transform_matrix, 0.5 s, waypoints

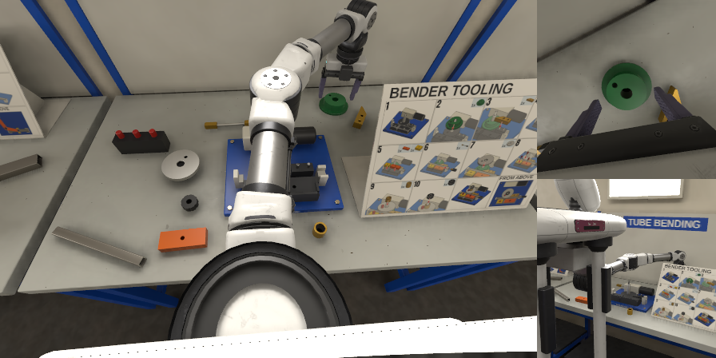R 872 -274 50, 0 1 -100, -17 -99 -1, 92. Base. Head -4 56. Camera 241 -5 514, 56 -4 -83, -7 -100 0
matrix: 0.986 -0.169 0.000 0.872 -0.169 -0.986 0.007 -0.274 -0.001 -0.006 -1.000 0.050; gripper: 0.092
base: 0.000 0.000 0.000
head: -0.069 0.979

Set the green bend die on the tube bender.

matrix: 0.986 -0.168 0.005 0.875 -0.168 -0.986 0.006 -0.277 0.004 -0.007 -1.000 0.023
